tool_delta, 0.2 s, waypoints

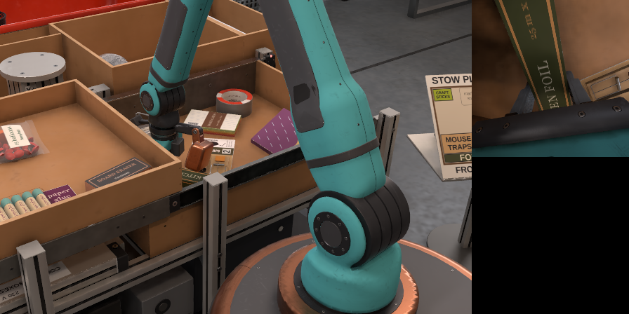R -146 864 1327, 1 100 0, 33 0 94, 50. Base. Camera 891, 2 52 86, 100 -3 0

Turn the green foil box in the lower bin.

R496504483500501497490 B500500500
